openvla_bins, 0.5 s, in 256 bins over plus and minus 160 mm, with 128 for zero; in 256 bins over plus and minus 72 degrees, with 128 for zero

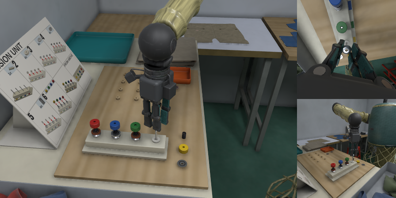R 22 57 778, 1 81 58, 58 -48 66, 23. Base. Camera 1426, 0 -81 -58

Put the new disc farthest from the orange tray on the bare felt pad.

128 131 130 128 128 128 41 128 128 128
